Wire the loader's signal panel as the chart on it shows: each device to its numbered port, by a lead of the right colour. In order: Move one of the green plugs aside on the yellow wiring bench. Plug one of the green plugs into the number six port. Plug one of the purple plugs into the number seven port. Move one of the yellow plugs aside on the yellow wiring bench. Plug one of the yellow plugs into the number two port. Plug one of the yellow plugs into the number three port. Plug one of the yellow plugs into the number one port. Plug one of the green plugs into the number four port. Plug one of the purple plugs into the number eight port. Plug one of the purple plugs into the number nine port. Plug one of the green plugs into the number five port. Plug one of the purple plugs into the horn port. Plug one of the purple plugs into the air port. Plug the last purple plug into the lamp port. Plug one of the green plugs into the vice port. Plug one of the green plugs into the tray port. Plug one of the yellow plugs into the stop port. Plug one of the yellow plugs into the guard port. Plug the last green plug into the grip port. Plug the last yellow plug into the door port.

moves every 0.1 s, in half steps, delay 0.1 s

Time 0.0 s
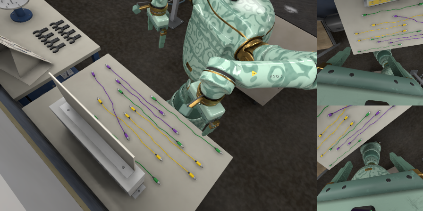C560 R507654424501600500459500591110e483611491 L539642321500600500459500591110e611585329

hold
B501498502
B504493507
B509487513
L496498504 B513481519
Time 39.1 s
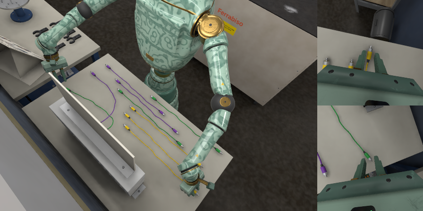C560 R382732411514589458421484440025e411680497 L560742275531590471431500428025e577664349

L470454528500534500500
L460474540502546500500
L452490546502554500500
L448500550502558500500
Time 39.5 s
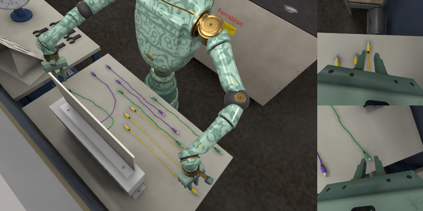C560 R382732411514589458421484440025e411680497 L554732280523590464416500446025e589658350

L448500550502560500500
L448502550502560500500e526486508
L448502548502560502500
L448500548502560502500
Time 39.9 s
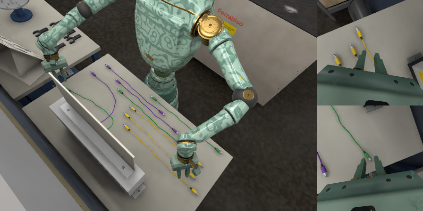C560 R382732411514589458421484440025e411680497 L543732291506590458401501487025e596655352

L448500550500560500500
L448500550500558500500
L448500550502558502500
L448500548502558502500
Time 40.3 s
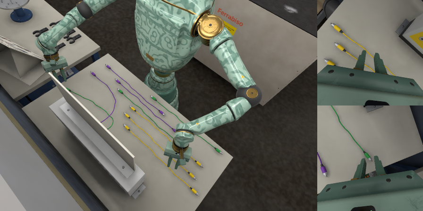C560 R382732411514589458421484440025e411680497 L531732302487590459405501532025e599654353

L448500548502558500500
L448500548500558500500
L448500550500558502500
L450500550502558500500
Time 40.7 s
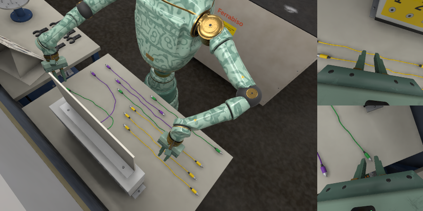C560 R382732411514589458421484440025e411680497 L520732312471590469428500570025e599655353

L450498548502558500500
L448498548500560502500
L448500550500560502500e470504488
L448500548500558500500
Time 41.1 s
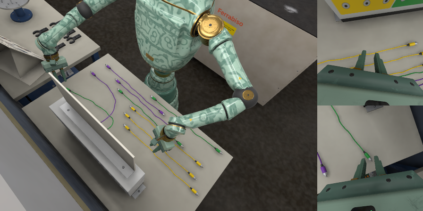C560 R382732411514590458421484440025e411680497 L509732323460590485465500594025e595657352

L450498548500558500500
L450498550502558500500
L450498548500558500500
L450500548500558500500
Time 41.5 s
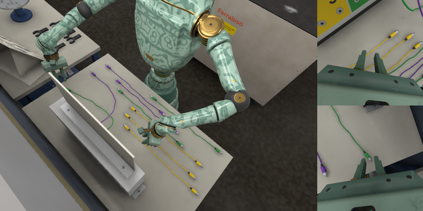C560 R382732411514590458421484440025e411680497 L497732333458590504509500600025e587659349

L450500548500558500500
L448498550500558500500
L450500548500558500500
L458508540500550500500
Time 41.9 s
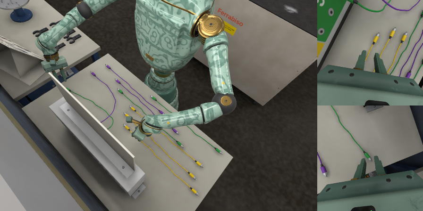C560 R382732411514590458421484440025e411680497 L486732344464591522551500586025e574662348

L466516534500540500500
L480522522500524500500
L492524510500510500500
L498518504
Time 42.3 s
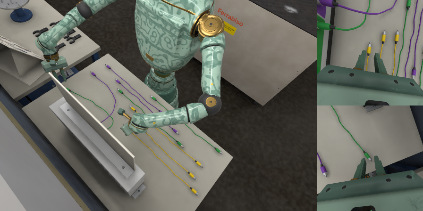C560 R382732411514590458421484440025e411680497 L478736351472591532575500566025e562666349

L500508500
L500502500500500500500
hold
L502498500
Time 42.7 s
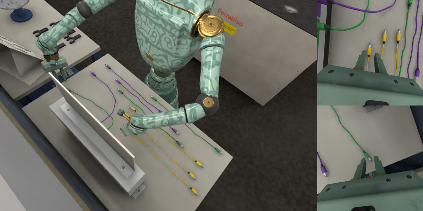C560 R382732411514589458421484440025e411680497 L478738351472590532576500565025e561668349

hold
hold
hold
L498504502500498500500
L496510504500494500500
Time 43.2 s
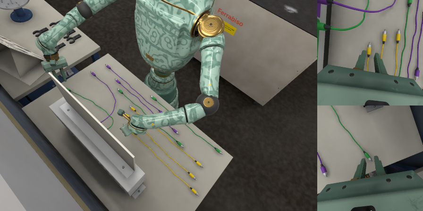C560 R382732411514589458421484440025e411680497 L478738351472590532576500565025e561668349

L492520508498490500500
L490528510498488500500
L492530508500490500500
L496530506500492500500
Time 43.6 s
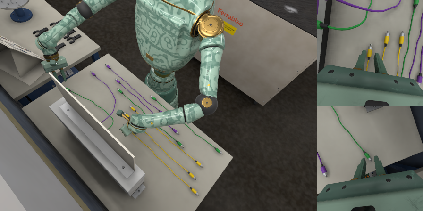C560 R382732411514589458421484440025e411680497 L476742353471591530571500570025e560670350

L498522502
L500514502498498502475
hold
L502502502500500500500
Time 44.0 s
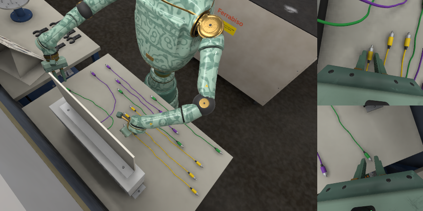C560 R382732411514590458421484440025e411680497 L475747353469591529568500573013e559673351

hold
L502500500
L502490500
L502476500
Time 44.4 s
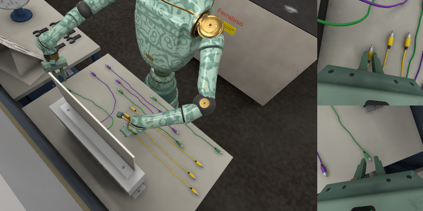C560 R382732411514589458421484440025e411680497 L475747353469591529568501573012e560673351

L500452500500498500500e508470486
L502432496500494500500
L508422484500482500500
L516422472502468500500
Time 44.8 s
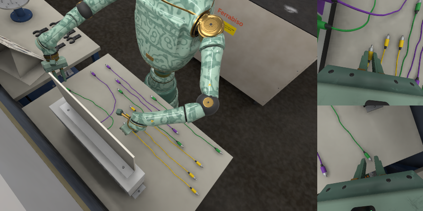C560 R382732411514589458421484440025e411680497 L476738353468591527567501575012e562667349

L522422462502454500500
L526430456500446500500
L526448454500442500500
L528470454500442500500
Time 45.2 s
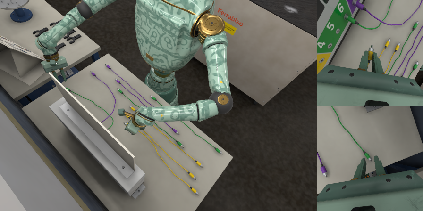C560 R382732411514589458421484440025e411680497 L480721345461591516539501592012e572658346

L528486452500442500500
L528496452500442500500
L528498452500442500500
L528500454500442500500
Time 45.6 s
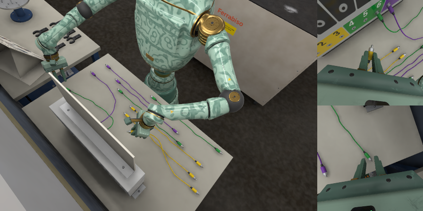C560 R382732411514589458421484440025e411680497 L486717334458591498496500600012e580654347

L526504450500440498500
L522512446500440498500
L516524442498444500500e486502498
L508536440498448500500
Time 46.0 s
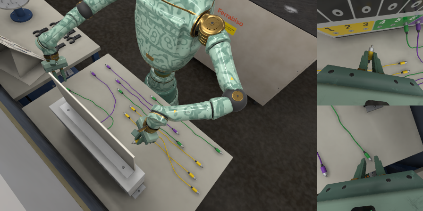C560 R382732411514589458421484440025e411680497 L492719323463591480453500588012e582654347

L500542448498460500500
L494544460498474500500
L492532474500486500500
L492520488500496500500
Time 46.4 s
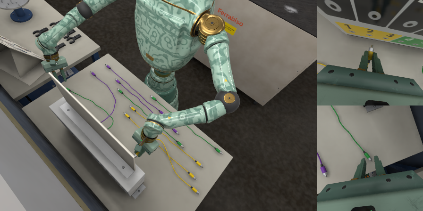C560 R382732411514590458421484440025e411680497 L492727312471591470428500570012e576657347

hold
L500502500
hold
hold
hold
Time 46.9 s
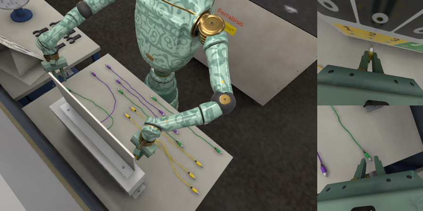C560 R382732411514589458421484440025e411680497 L491730310471591469427500568012e573659347

L500500496
L500498490
L496498484500498500500
L494498482
L492498486
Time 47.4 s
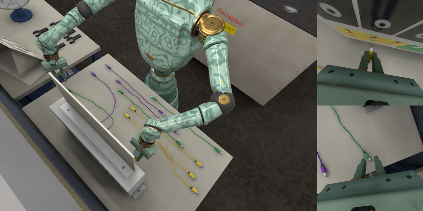C560 R382732411514589458421484440025e411680497 L491730308472591469427500568012e572659347

L492498488500500500500
L488498484
L482498482
L482498482
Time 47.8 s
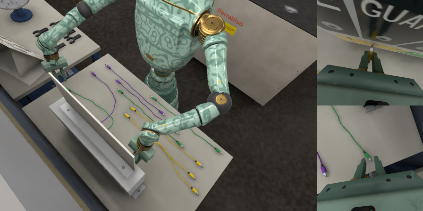C560 R383731411514589458421484440025e411680497 L489730305472591470427500568012e569659346

L482498482
hold
L490498488
L496498494
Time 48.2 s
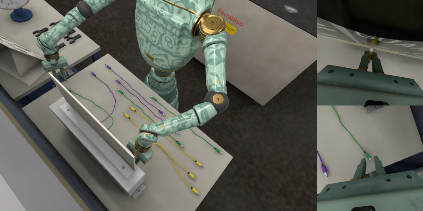C560 R383731411514589458421484440025e411680497 L488730304473592470426500568012e567659347

L502498502
L502498504
hold
hold
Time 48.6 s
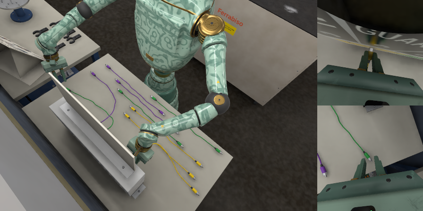C560 R382732411514590458421484440025e411680497 L488730304472591469426500568012e568659346

hold
L500498502500500500512
hold
hold
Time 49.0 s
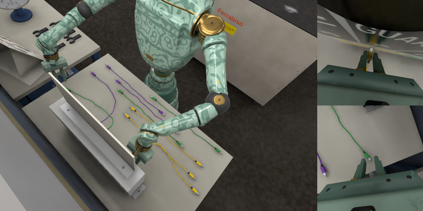C560 R382732411514590458421484440025e411680497 L488730304472591469426500568025e568659346

hold
L502498502
L504490504
L506478508
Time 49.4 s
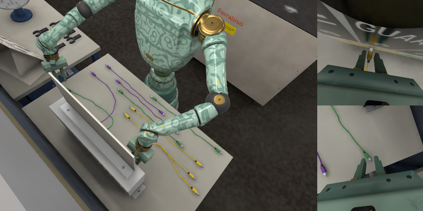C560 R382732411514590458421484440025e411680497 L488730304472591469426500568024e568659346

L516466516
L524462528500502500500
L530474546502508500500
L528488560502518500500
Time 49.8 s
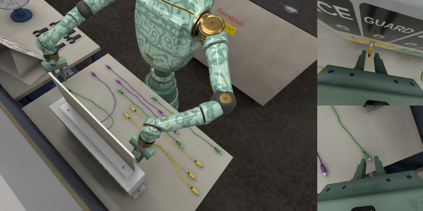C560 R382732411514589458421484440025e411680497 L491724308472591469427501568024e574656346

L516496572500534500500
L500500580500548500500
L486502580502556500500e514496502
L476502576502558500500e498496498
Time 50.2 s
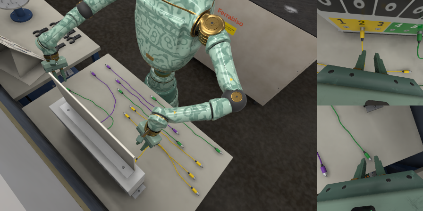C560 R383732411514589458421484440025e411680497 L494722322465591476445501583024e583655347

L472502572502560500500
L472502572502560500500
L472500570502560500500
L472500570502558500500
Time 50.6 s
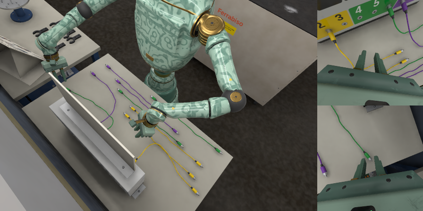C560 R382732411514590458421484440025e411680497 L489723338459591494486500599024e582655347

L474502570500558502500
L474504570500558502500
L474512568502558500500
L474524568502556500500
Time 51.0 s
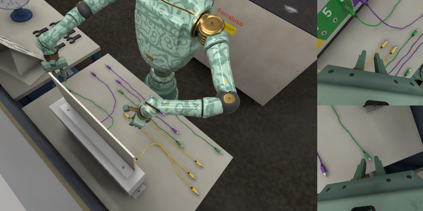C560 R382732411514590458421484440025e411680497 L483723354460591512531500595024e575657346

L476540562500552500500
L480550552500544500500
L488550536500530500500
L496542518500514500500
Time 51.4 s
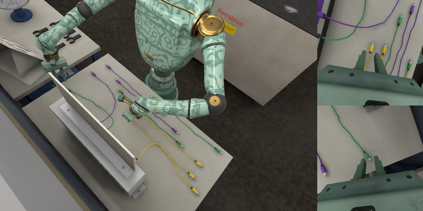C560 R382732411514590458421484440025e411680497 L477732367468591527565500576024e565663347

L498526506
L500512502
hold
hold
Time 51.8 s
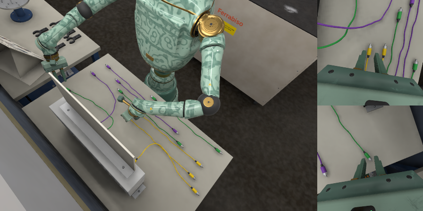C560 R382732411514590458421484440025e411680497 L476738369470591530570500572024e562667349

hold
L498504502
L496510504
L494520506500498502500
L492528506
